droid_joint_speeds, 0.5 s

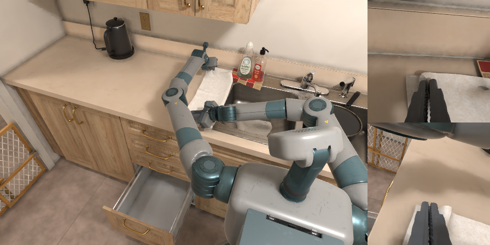R joints 98 -20 -107 81 -134 20 45, 489 487 939, 15 87 -48, 97 -3 24, 3. L joints 84 42 -73 47 81 -50 12, 934 491 942, 72 -10 -69, 7 -97 21, 5. Torso joints 605. Camera -374 130 1834, 65 28 -71, 38 -93 -2

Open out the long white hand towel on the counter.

[0.06, 0.01, 0.03, 0.04, 0.05, 0.03, 0.01, 0.96, 0.05, 0.01, 0.02, -0.04, 0.03, -0.06, -0.06, 1.00, 0.000]
